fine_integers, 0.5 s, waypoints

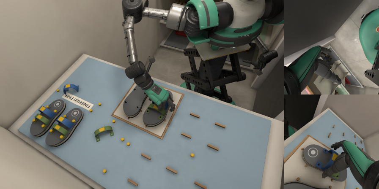R 291 -454 907, -1 0 -100, 69 72 -1, 96, tips 15 -10 124, 24 101 126, 6 101 126, -10 40 63, -22 40 56. L 11 275 653, -77 -19 -61, -25 -78 57, 96, tips 15 12 123, 21 -106 124, 4 -106 125, -13 -107 122, -28 -104 102. Base. Camera 705 -572 1596, -58 5 -81, 23 97 -10
29138,-45404,90664,-11736,-29032,98,9600,1525,-993,12373,2426,10121,12579,625,10110,12554,-1007,3964,6334,-2193,3954,5617,1149,27507,65267,23891,-6765,-10580,9600,1508,1199,12309,2108,-10569,12422,399,-10623,12529,-1252,-10688,12155,-2813,-10443,10218,0,0,0

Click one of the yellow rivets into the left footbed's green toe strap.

29138,-45404,91064,-11737,-29032,98,9506,1482,-830,12429,2415,10092,12592,619,10135,12552,-1007,3992,6600,-2165,3964,5926,1132,27565,65308,23894,-6794,-10589,9600,1508,1199,12309,2108,-10569,12422,399,-10623,12529,-1252,-10688,12155,-2813,-10443,10218,29,34,3
